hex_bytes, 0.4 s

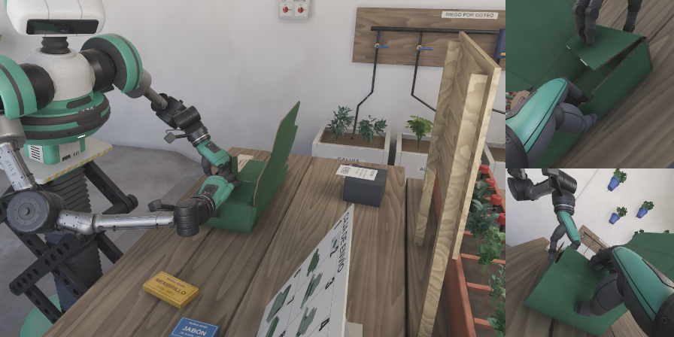R -83 543 1023, 25 70 67, 24 -72 66, 71, tips 15 4 125, 21 90 126, 4 91 125, -12 90 122, -28 92 108. L -108 579 1169, 3 100 1, -84 2 54, 0, tips 14 -40 123, 18 -53 125, 2 -50 125, -13 -47 121, -27 -50 110. Base. Camera 1406, 0 41 91, 100 0 0

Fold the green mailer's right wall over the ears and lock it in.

803802884A137F87F442E80080080080080080080180680D800800800800800800800800800800800800FFA800800800800800800800800800800800800800800800800800800
